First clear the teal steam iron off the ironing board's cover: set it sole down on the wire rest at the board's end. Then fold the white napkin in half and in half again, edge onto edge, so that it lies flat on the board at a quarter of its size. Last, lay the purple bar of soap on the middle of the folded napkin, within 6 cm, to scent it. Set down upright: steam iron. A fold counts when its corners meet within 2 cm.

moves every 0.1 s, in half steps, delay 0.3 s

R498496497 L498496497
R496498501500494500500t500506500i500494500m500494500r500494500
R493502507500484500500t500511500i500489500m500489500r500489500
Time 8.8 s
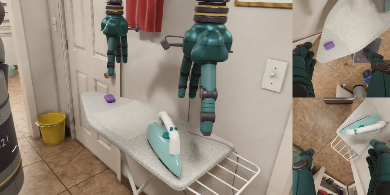C523 R540573407499600500504500600201t500381732i537616735m500616735r463616735e451437358 L464578538500600499496499400202t500620732i537383734m500383734r463383734e397408502

R488506515500476500500t500511500i500489500m500489500r500489500
R488508518500470500500t500509499i500489499m500489499r500489499
R487508521502464499500t500507499i500489499m500489499r500489499
R486508519502464499500t500506500i500489500m500489500r500489500
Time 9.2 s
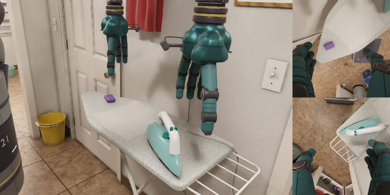C523 R539574409499600500493500600186t500391732i537606735m500606735r463606735e452438358 L464578537500600499496499400202t500620732i537383734m500383734r463383734e397408502

R486508519500466500500t500507500i500488500m500488500r500488500
R487508521500466500500t500508500i500487500m500487500r500487500
R486510522502466499500t500508500i500488500m500488500r500488500
R486510519502466499500t500509499i500488500m500488500r500488500
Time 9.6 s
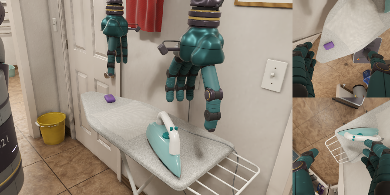C523 R536576413499600500467500594165t500399732i537592735m500592735r463592735e453439358 L464578537500600499496499400202t500620732i537383734m500383734r463383734e397408502

R486508519502466499500t500509499i500487500m500487500r500487500
R487506521500466500500t500510500i500488500m500488500r500488500
R487508521500464500500t500510500i500488500m500488500r500488500
R487510521502464499500t500512500i500488500m500488500r500488500
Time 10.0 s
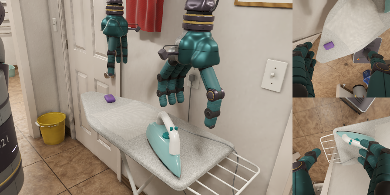C523 R534579418500600500443500582138t500409732i537576734m500576734r463576734e454441358 L464578538500600499496499400202t500620732i537383734m500383734r463383734e397408502

R486510519502466499500t500512500i500488500m500488500r500488500
R487508521502466499500t500512500i500488500m500488500r500488500
R486508522500466500500t500511500i500488500m500488500r500488500
R486508522500466500500t500512500i500488500m500488500r500488500
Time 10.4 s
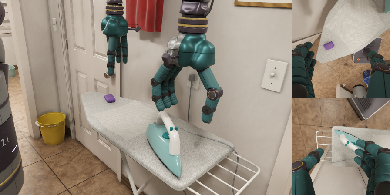C523 R532582423500600499422500563112t500421732i537561734m500561734r463561734e456443359 L464578538500600499496499400202t500620732i537383734m500383734r463383734e397408502

R487508521502466499500t500512500i500495500m500495500r500495500
R486508519502466499500t500512500i500495500m500495500r500495500
R486508519503466501500t500512500
R487508521500466500500t500512500
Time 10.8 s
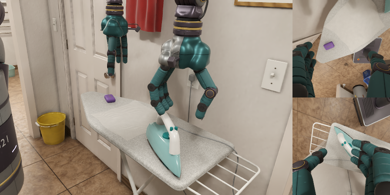C523 R529584428500600499408500540085t500435732i537548735m500548735r463548735e457445359 L464578538500600499496499400202t500620732i537383734m500383734r463383734e397408502

R487508521500464500500t500502500
R486510522502464499500t500507498i500495499m500495499r500495499
R486510519502466499500t500504500i500499500m500499500r500499500
R486508519500466500500t500506500i500498500m500498500r500498500
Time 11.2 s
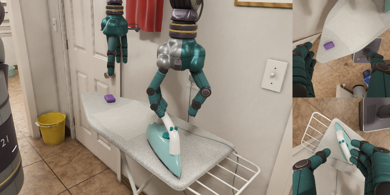C523 R527587433500600499401500514071t500447732i537546735m500546735r463546735e459448360 L464578538500600499496499400202t500620732i537383734m500383734r463383734e397408502

R490506517500470500500t500510499i500496500m500496500r500496500
R490504514503476501500t500500501i500501500m500501500r500501500
R492502506503486501500t500499500i500503500m500503500r500503500
R496500501
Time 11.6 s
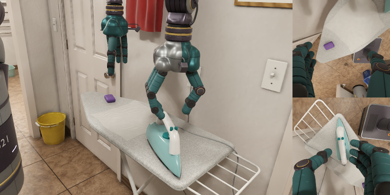C523 R525589437500600499401500490064t500451732i537544734m500544734r463544734e460450361 L464578538500600499496499400202t500620732i537383734m500383734r463383734e397408502

R497496499
hold
hold
hold
hold
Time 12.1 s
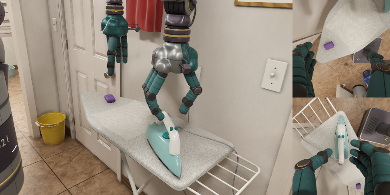C523 R524590439500600500402500481065t500452732i537546734m500546734r463546734e461451361 L464578538500600499496499400202t500620732i537383734m500383734r463383734e397408502

R495494496
hold
R498494497
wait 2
R496520498500498500500t500501500i500498500m500498500r500498500
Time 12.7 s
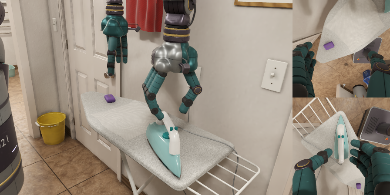C523 R524589439500600500402500482066t500452732i537546734m500546734r463546734e461451360 L464578538500600499496499400202t500620732i537383734m500383734r463383734e397408502

R498542497t500507500i500493500m500493500r500493500
R498552497t500502500i500501500m500501500r500501500
R501546497t500505500i500498500m500498500r500498500
R498542497t500501500i500498500m500498500r500498500
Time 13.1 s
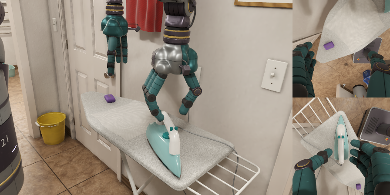C523 R524594438499600500402499481062t500453732i537544734m500544734r463544734e462453361 L463578538500600499496499400202t500620732i537383734m500383734r463383734e397408502

R498534497t500504500i500495500m500495500r500495500
R496518498t500504500i500496500m500496500r500496500
Ri500496500m500496500r500496500
Rt500504500i500496500m500496500r500496500
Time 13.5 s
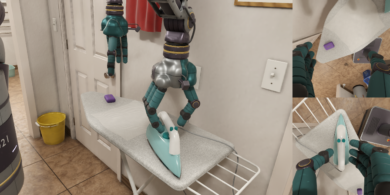C523 R524604438499600500402499481055t500457731i537541734m500541734r463541734e465459363 L464578538500600499496499400202t500620732i537383734m500383734r463383734e396408502

Ri500499500m500499500r500499500
Rt500509498i500496499m500496499r500496499
Rt500503500i500496500m500496500r500496500
Rt500503501
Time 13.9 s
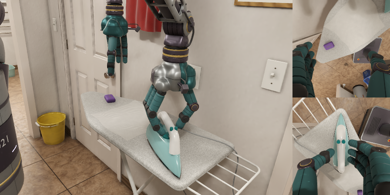C523 R524605438500600500402500481047t500461731i537537734m500537734r463537734e465459363 L464578538500600499496499400202t500620732i537383734m500383734r463383734e397408502

Rt500502501i500497501m500497501r500497501
Rt500503501i500496501m500496501r500496501
Rt500504500i500496500m500496500r500496500
Rt500504500i500495500m500495500r500495500
Rt500505500i500494500m500494500r500494500
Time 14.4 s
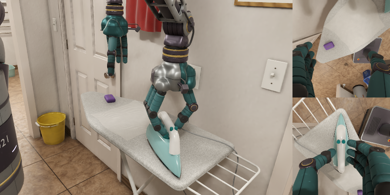C523 R524605438500600500402500481038t500466732i537532734m500532735r463532735e465459363 L464578538500600499496499400202t500620732i537383734m500383734r463383734e397408502

Rt500505500
Rt500501500i500499500m500495500r500495500
Rt500504499i500497499m500498499r500498499
Rt500511496i500493498m500494498r500494498
